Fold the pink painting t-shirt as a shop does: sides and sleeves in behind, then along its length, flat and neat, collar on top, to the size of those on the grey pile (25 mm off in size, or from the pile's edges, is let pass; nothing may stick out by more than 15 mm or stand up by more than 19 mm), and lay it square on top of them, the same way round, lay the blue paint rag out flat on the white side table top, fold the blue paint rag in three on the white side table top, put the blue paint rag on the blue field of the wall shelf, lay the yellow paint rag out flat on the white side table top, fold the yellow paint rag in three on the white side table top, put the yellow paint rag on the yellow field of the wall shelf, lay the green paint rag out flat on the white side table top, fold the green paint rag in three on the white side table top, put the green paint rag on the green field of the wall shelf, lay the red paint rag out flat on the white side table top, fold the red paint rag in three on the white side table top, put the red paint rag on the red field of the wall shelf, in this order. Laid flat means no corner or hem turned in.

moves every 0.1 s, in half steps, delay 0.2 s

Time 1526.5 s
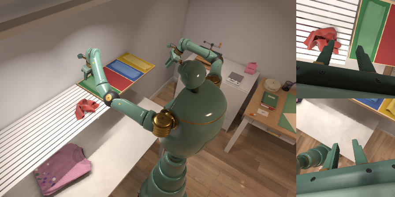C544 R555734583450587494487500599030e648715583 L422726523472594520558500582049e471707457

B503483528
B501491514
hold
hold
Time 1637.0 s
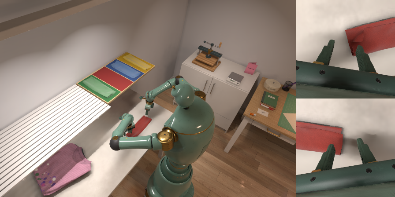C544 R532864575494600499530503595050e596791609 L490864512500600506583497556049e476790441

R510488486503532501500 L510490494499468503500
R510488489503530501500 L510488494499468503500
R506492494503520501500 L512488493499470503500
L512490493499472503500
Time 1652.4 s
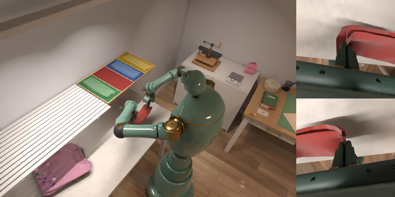C544 R529833563494599492558510581003e594759601 L496832518503599510559490580002e483760444

hold
R500486500498500501500 L498484501501500502500
R497468499498500504500 L497466499500502504500
R498448497495498508500 L496448500501502509500
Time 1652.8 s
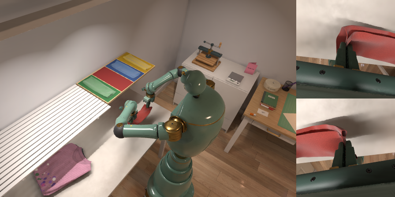C544 R529833563494599492558510581003e594759601 L496832518503599510559490580002e483760444

R499434494494498509500 L496436500499502510500
R499426494494500509500 L494426499499502510500
R497424495494500509500 L495426496500502512500
R497424495493500507500 L495426496500502512500
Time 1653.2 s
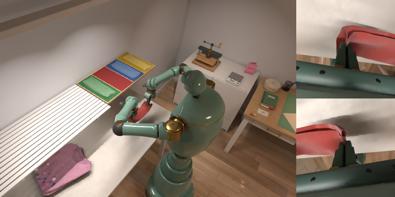C544 R529819562488598487557518581003e597753604 L495817518496599510561494579002e482751443

R497424495493500507500 L494424499500502512500
R496426498494498509500 L493424500499502510500
R496424498492498510500 L492426498499502510500
R498426497491500508500 L492428498499502510500
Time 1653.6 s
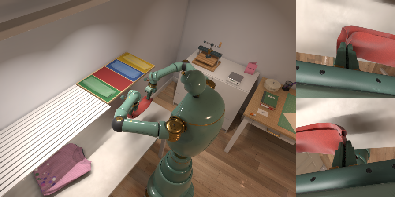C544 R528804561482597483555524580003e600747606 L494803518488599511562498578002e481743443

R497428495494500509500 L492426498500502512500
R497430495494500509500 L494426499500502512500
R498428497494500509500 L494426499500500512500
R497426499494498509500 L496426500499500510500
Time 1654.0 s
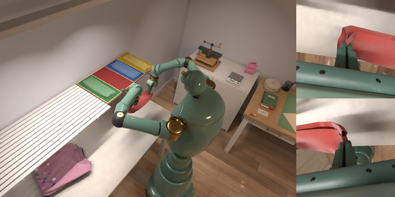C544 R527786560475594477553533578003e604739607 L492785517479597512563504577002e482729442

R497428499494498509500 L496428500499502510500
R496440498494500506500 L494442499501502509500
R499460498496500505500 L497462499
R499480498 L497480499499500503500
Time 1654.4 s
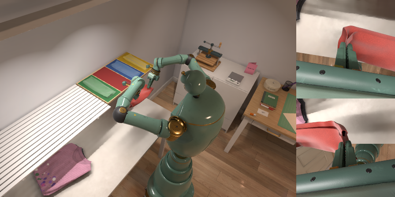C544 R526773560470591473550539577003e606734608 L491771518473596512563508577002e484721442

hold
hold
hold
hold
